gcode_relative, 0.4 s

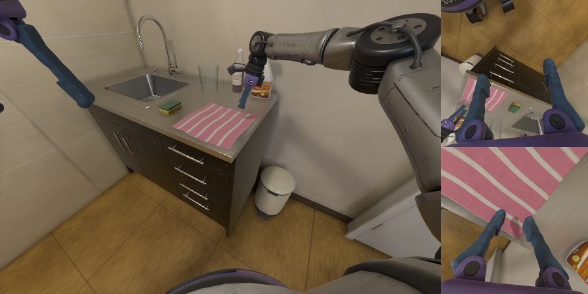R 674 -259 990, 12 20 -97, 89 -45 2, 35. L 374 179 1174, 0 0 -100, 0 100 0, 100. Camera 121 -21 1264, 72 -19 -66, -25 -97 0

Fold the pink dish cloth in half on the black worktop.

T1 G91 G1 X15.2 Y-39.1 Z-14.3 A1.5 B0.2 C-8.9 S31.7
